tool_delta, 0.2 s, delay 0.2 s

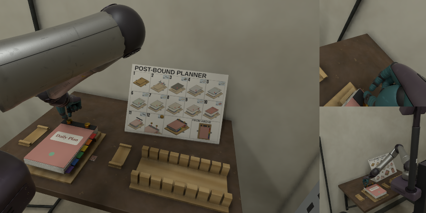R -340 509 680, -1 100 8, -5 -8 100, 0, tips 24 42 120, 16 64 125, 6 43 70, -10 41 62, -21 40 57. Base. Camera 592, 4 53 84, 100 -7 0

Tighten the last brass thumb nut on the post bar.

R499498502500500500532t486466504i499508501m500500504r500500503l500499502 B500500500
